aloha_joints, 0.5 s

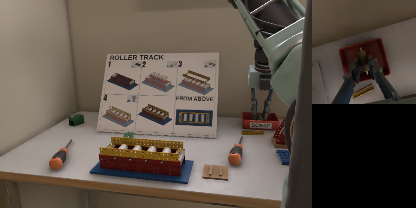R joints -1 50 -42 80 43 47 -25, 637 -278 44, 27 -14 -95, -44 -90 1, 21. Torso joints 254. Base. Camera -208 274 347, 95 -19 -26, -21 -98 -3
[-0.023, 0.870, -0.737, 1.395, 0.748, 0.819, -0.429, 0.15, 0.254, 0.000, 0.000, 0.000]

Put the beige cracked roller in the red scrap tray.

[-0.018, 0.878, -0.728, 1.401, 0.754, 0.804, -0.436, 0.09, 0.254, 0.000, 0.000, 0.000]
